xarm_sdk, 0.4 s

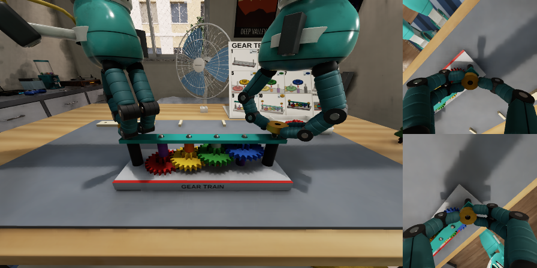R 376 -116 82, 1 -3 -100, -71 -70 2, 19, tips 0 -23 130, 12 12 131, -12 13 131. L 379 110 83, -3 2 -100, 71 71 -1, 20, tips 0 21 130, 12 -16 131, -12 -16 131. Base. Head 0 26. Camera 191 0 170, 90 0 -44, 0 -100 0
right.set_servo_cartesian([375.9, -116.4, 82.4, 178.9, -1.5, -45.6])
right.set_gripper_position(126)
right.move_thumb(0.0, -23.3, 129.7)
right.move_index(11.5, 12.2, 131.0)
right.move_middle(-11.5, 12.7, 130.9)
left.set_servo_cartesian([379.0, 109.8, 83.3, -179.6, -1.7, 134.8])
left.set_gripper_position(133)
left.move_thumb(0.0, 20.9, 129.8)
left.move_index(11.5, -16.3, 130.9)
left.move_middle(-11.5, -15.6, 130.9)
base.move(0.0, 0.0, 0.0)
head.move(0.1, 25.9)

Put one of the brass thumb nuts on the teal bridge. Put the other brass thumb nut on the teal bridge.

right.set_servo_cartesian([376.0, -116.9, 78.3, 179.4, -1.8, -57.6])
right.set_gripper_position(26)
right.move_thumb(0.0, -17.6, 127.0)
right.move_index(11.5, 7.1, 128.7)
right.move_middle(-11.5, 7.5, 128.7)
left.set_servo_cartesian([378.0, 109.9, 78.4, -179.4, -1.3, 122.3])
left.set_gripper_position(33)
left.move_thumb(0.0, 17.5, 128.2)
left.move_index(11.5, -12.7, 129.5)
left.move_middle(-11.5, -12.3, 129.6)
head.move(0.2, 25.8)
